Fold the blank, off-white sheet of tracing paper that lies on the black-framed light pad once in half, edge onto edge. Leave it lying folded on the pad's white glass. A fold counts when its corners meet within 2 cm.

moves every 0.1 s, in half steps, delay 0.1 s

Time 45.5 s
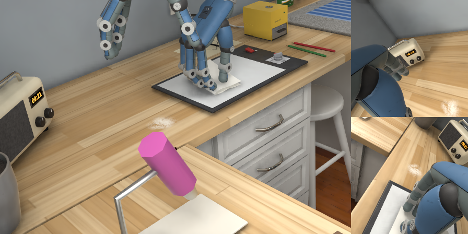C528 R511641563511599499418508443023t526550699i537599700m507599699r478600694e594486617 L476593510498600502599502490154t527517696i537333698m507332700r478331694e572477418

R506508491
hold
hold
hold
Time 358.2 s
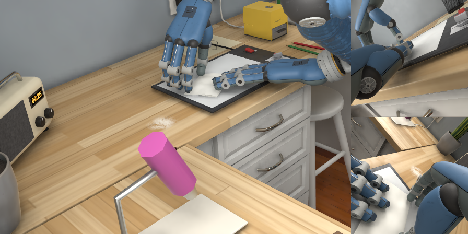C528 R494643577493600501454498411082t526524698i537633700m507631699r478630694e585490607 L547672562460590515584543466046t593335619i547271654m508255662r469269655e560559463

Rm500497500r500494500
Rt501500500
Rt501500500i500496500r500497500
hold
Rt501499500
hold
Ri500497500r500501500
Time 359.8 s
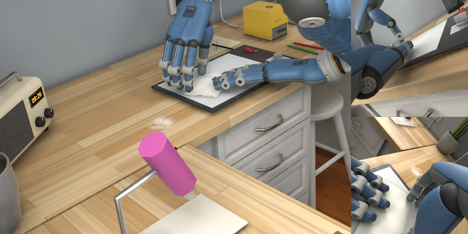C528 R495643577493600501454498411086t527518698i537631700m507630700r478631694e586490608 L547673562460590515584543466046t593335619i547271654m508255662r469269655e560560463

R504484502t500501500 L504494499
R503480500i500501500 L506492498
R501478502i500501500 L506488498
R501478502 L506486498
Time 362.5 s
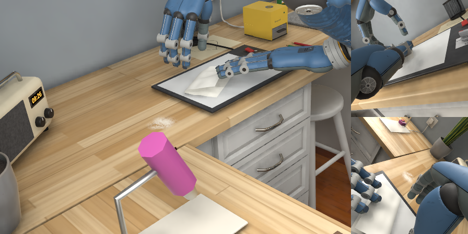C528 R496625583493600501454498411110t526507698i537643700m507643700r478644694e593478605 L551663561460590516584543466046t593335619i547271654m508255663r469269655e559553462

R513482570t500497500i499503500m500503500r500503500e474544512 L526488491
R515486576t500489500i499511500m500511500r500511499 L527492489
R519492581t500497500i500503500m500503500r500503499 L528494491
R522494581t500490500i500507500m500511499r500511500 L529498488
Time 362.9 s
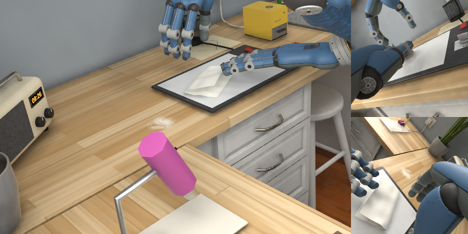C528 R497622593493600501454498411128t526498698i537652700m507651700r478652694e596477610 L554661560460590516584543466046t593335619i547271654m508255663r469269655e559553462

R522496581t500496500m501504500r500504500 L529500488
R521498580t500491499i500509499m501509500r500509500e470556520 L529502488
R521498577t500497500i500505500m500503500r500503500e469558521 L526502491
R521500570t500494499i500504500m500507500r500507500 L524502492
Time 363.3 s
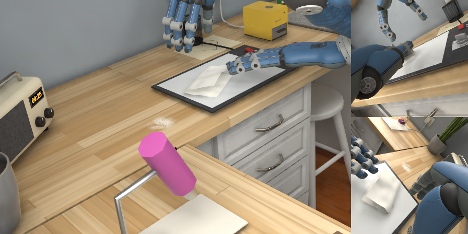C528 R500621607493600501454497411149t526487698i537662699m507662700r478663694e600478616 L559660558460590516584543466046t593335619i547271654m508255663r469269655e559554463

R518498559t500498500i500502500m500503500r500503500 L521502494
R515498546t500497499i500503499m500504500r500504500 L518502494
R510498533
hold
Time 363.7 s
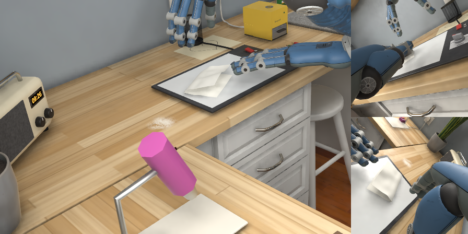C528 R503621616493600501454497411154t526484697i537665699m507666700r478667694e601479620 L561660557460590516584543466046t593335619i547271654m508255663r469269655e560554463

R504500509
hold
L504502499
hold
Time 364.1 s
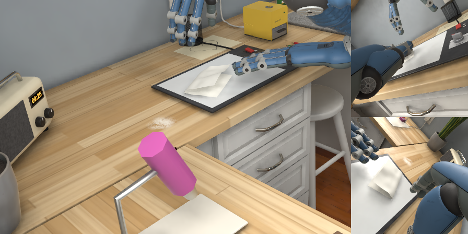C528 R503621618493600501454498411154t526483696i537667699m507667700r478669694e601479620 L562660557460590515584543466046t593335619i547271654m508255663r469269655e560554464

R503498500
hold
hold
R502496499
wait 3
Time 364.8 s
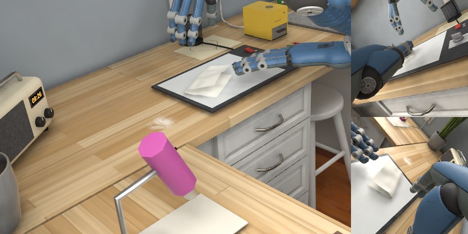C528 R503621618493600501454498411154t526483696i537667699m507667700r478669694e601479620 L562660557460590515584543466046t593335619i547271654m508255663r469269655e560555464

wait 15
R502500489t501501500i500499500m500499500r500499500
R500502477t501503501i500497501m500497500r500496500
R499504463
R498506451503500500500t500504502i500496501m500497500r500497500e448542472
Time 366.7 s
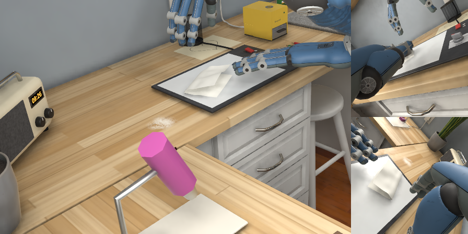C528 R503621616493600501454498411154t527485697i537665699m507665700r478666694e600478618 L562660557460590515584543466046t593335619i547271654m508255663r469269655e560555464

R498510441m500497500r500497500
R497512434t500506501i500496500m500496500r500496500
R497516430501502502500i500497500m500495500r500495500
R495520428501502502500i500496500m500495500r500495500
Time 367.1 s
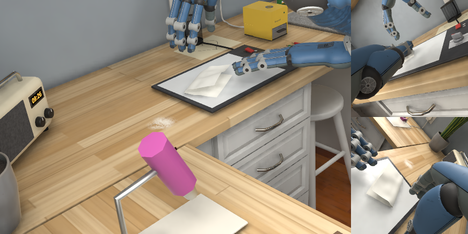C528 R502623606493600503454499411144t527490698i537659700m507661700r478661694e599477615 L562660557460590515584543466046t593335619i547271654m508255663r469269655e560555464

R495522431i500496500m500495500r500495500
R496526435503500500500t500504500i500496500m500495500r500495500e438554464
R495528444t500507500i500496500m500495500r500495500e439558469
R497530450t500498499i500496500m500495500r500495500
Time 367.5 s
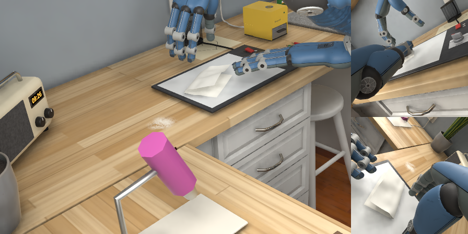C528 R501627596494600505453501412132t527496699i537654700m507655700r478655694e596478610 L562660557460590515584543466046t593335619i547271654m508255663r469269655e560555464

R498530458t499490498i500496500m500495500r500495500
R498528464500502500500i500497500m500495500r500495500
R498528474i500497500m500495500r500496500
R499526478i500497500m500495500r500496500
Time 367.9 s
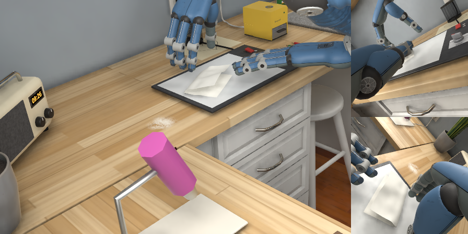C528 R500632590494600505453502412137t526486697i537650700m507648700r478649694e593480608 L562660557460590515584543466046t593335619i547271654m508255663r469269655e560555464

R499522486i500496500
R500518490501500502500t500503501i500501500m499500500
R502520496t500510502i500498500m500499500
R502522499t500505501
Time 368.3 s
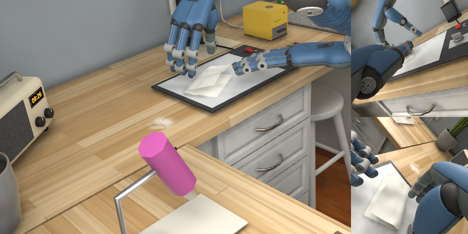C528 R500635588494600505453502412134t526487698i537648700m507646700r478647694e592481608 L562660557460590515584543466046t593335619i547271654m508255663r469269655e560555464

R502524499t500511500m500499500
R501524502t500508499
R500522500t500508499
R503520500t500499500i500498500m500498500r500496500
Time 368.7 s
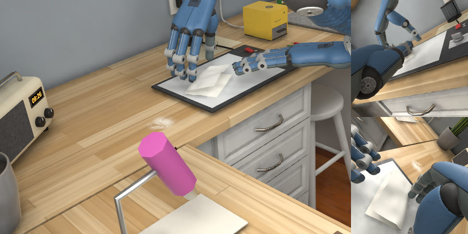C528 R499639588494600506453502412118t526501698i537646700m507645700r478647694e590484609 L562660557460590515584543466046t593335619i547271654m508255663r469269655e560555464

R503518500t500510501i500490500m500493499r500491500e458560492
R503514500t500502500i501500500m500499500r500498500
R501510502t501513500i500497500m500498500r500498500
R501508502t500498499i500506500m500505501r500506500
